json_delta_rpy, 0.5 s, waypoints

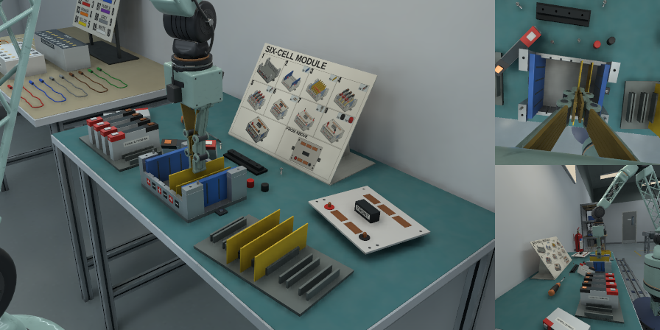R 276 -567 96, 0 0 -100, -100 -3 0, 2. Camera -680 3 668, 71 -53 -46, -60 -80 0

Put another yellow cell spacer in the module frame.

{"arm": {"position": {"x": 0.0, "y": 0.0, "z": -11.4}, "grip": 0.00}}
